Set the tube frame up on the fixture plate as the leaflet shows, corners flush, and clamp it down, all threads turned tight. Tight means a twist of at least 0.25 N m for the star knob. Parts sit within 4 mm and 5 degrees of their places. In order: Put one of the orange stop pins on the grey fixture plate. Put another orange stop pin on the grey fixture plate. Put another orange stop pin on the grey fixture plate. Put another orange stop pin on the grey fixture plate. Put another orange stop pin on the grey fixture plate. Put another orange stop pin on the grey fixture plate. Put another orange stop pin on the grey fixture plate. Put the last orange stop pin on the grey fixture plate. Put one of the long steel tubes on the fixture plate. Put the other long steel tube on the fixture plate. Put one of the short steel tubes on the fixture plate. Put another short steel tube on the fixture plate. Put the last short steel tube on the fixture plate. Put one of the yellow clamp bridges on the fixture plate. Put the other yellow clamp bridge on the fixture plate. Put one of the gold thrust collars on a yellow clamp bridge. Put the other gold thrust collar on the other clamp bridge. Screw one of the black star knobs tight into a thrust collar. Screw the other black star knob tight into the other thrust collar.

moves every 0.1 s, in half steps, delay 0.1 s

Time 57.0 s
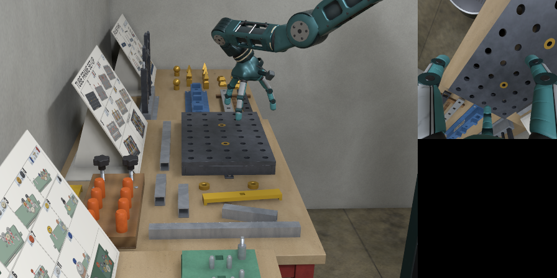C522 R530630645500600500402500481148t500416653i573542653m427542653e564562603

hold
R496502495503496504500t500506500i495497500m505497500
R489506487508490507500t500512500i490494500m510494500
R486508476515484513500t500511500i490494500m510494500
R484506463521478521500t500509500i491495500m509495500
R492498452522476522500t500506500i491495500m509495500
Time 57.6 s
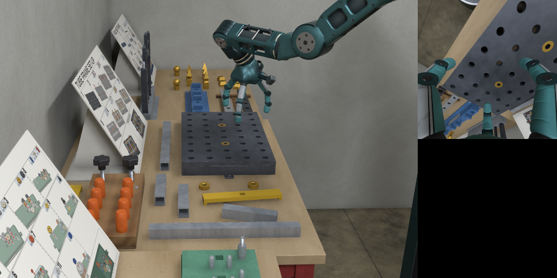C522 R527631643493600507404495473128t500428653i562536653m438536653e567568598

R501486445524474523500t500505500i491495500m509495500
R508478449521478521500t500505500i491495500m509495500
R513476457515482518500t500507500i491495500m509495500
R510482474509490512500t500508500i491495500m509495500
R504492489504494505500t500508500i490494500m510494500
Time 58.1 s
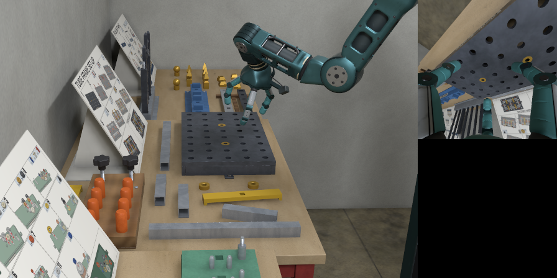C522 R528627630473594521413485453101t500437653i549529653m451529653e583585581

R498498499502498501500t500508500i490494500m510494500
Rt500508500i490494500m510494500
Rt500508500i490494500m510494500
Rt500509500i489494500m511494500
Rt500512500i489494500m511494500 B500500499
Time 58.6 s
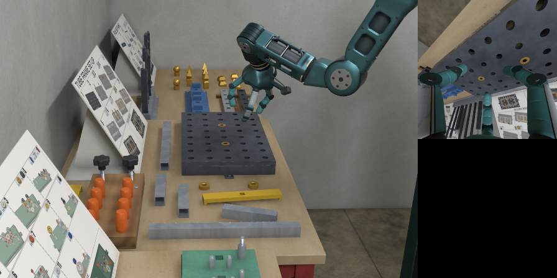C522 R528627630471593521414485452071t500450653i535520653m465520653e586586579

Rt500512500i490494500m510494500 B503500492
Rt500513500i495497500m505497500 B507500479
R499502502t500513499i497498499m503498499 B512500464
Rt500506498i492496497m508496497 B516499452
R499502502t500501500i499499500m501499500 B520499442
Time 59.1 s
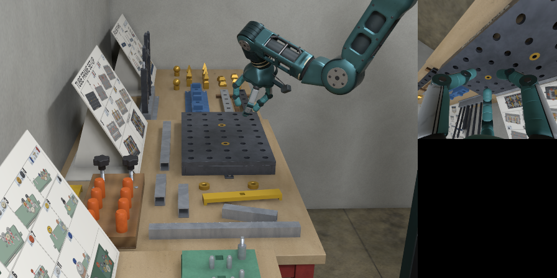C522 R529626635472593523411485456043t500467653i525514653m475514653e584586581

R501500503500502500500t500501500i499500500m501500500 B523499433
Rt500508498i493496497m507496497 B525498427
Rt500502500i502501500m498501500 B527498421
Rt500501501i503502501m497502501 B527498420
B527498422
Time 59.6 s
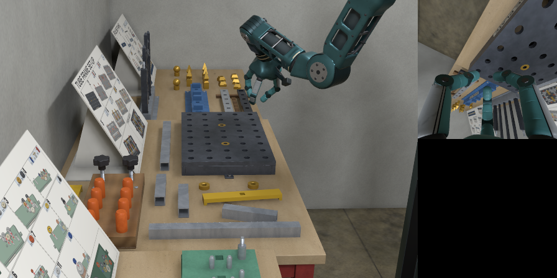C522 R537627659479593529403485480029t500474651i518511650m482511650e577586593

B526498423
B524498429
B522498437
B519499447
B515499458
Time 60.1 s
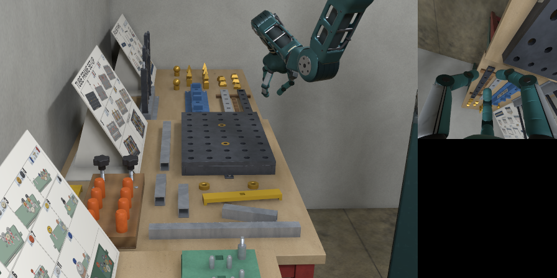C522 R552627681488593533401485506038t500473653i524514652m476514652e574586607

R498500499 B510499470
B506500482
R499498497500498500500 B503500497
B505500512
B511500528
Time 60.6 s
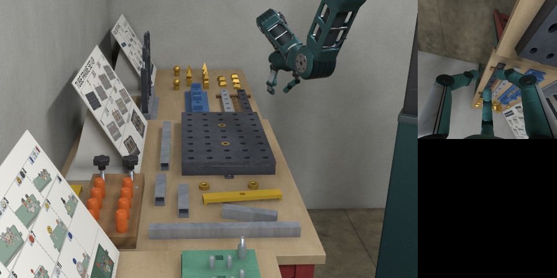C522 R558627688491593534402485515038t500473653i524514652m476514652e573586612

R496502500 B519500544
B525501557
R491502500 B529501568
B532502575
B534502578
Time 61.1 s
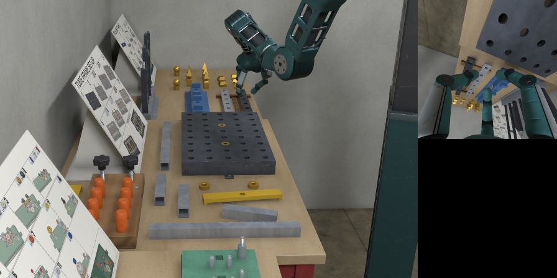C522 R526627682484593532401485497038t500473653i524514652m476514652e557586610

B534502578
B532502574
B528502568
R500500500 B524502557
B518501542
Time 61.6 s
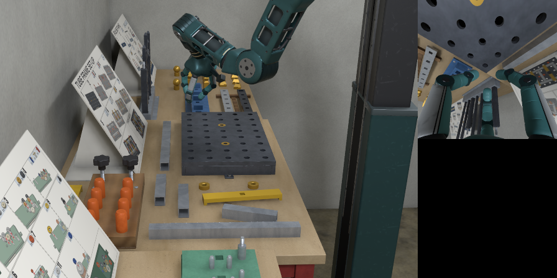C522 R485627663477594527405485471038t500473653i524514652m476514652e533586602

R504498500 B512501527
R505498503
hold
hold
hold
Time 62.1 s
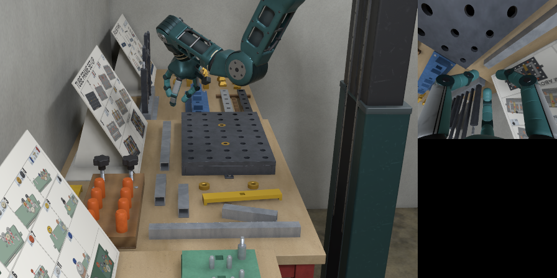C522 R476627657475593525408485465038t500473653i524514652m476514652e525586598

R500500500
hold
hold
R499488490509496508500
R496478479516490512500
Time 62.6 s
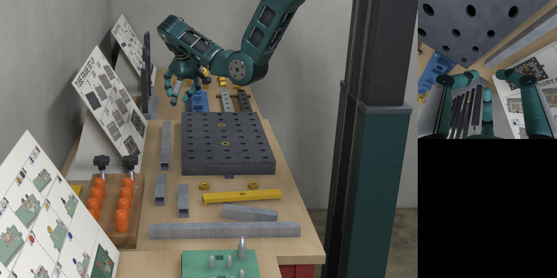C522 R476626657475593526408485465038t500473653i524514652m476514652e526586598

R491478454517478503500
R483482436512466491500
R481490432508464486500
R481498436506464485500
R478502426504458481500
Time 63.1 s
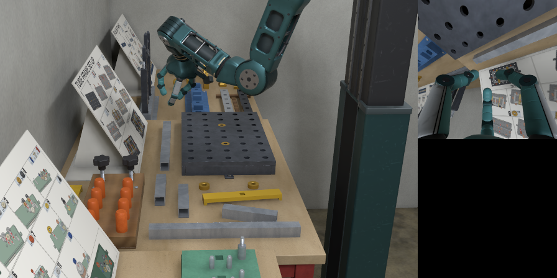C522 R473622645470590530417490445038t500473653i524514652m476514652e531590589

R473500409504448477500
R471498397504440472500
R470500394503438470500
R469500396502436471500
R468500397502436476500
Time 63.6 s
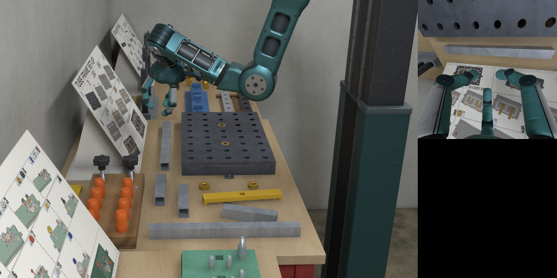C522 R466622619480596520456510411038t500473653i524514652m476514652e531591581

R469500396503434479500
R470500394504432481500
R470500394502432485500
R470500394501432487500
R468500393501432487500
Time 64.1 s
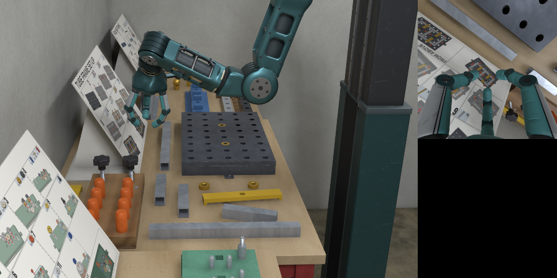C522 R458622591487598514517516403038t500473653i524514652m476514652e530591574

R469500391501432487500
R469500391501434487500
R469500388500432488500
R468500386497432489500
R467500383496432491500
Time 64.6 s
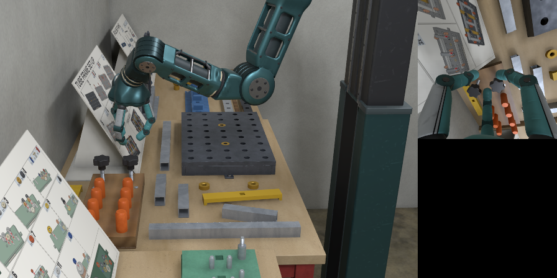C522 R450622562492599509572512431038t500473653i524514652m476514652e527589567

R468500386496434491500
R469500391496438491500
R475500410495450493500
R480500429496462495500
R481506432495464497500
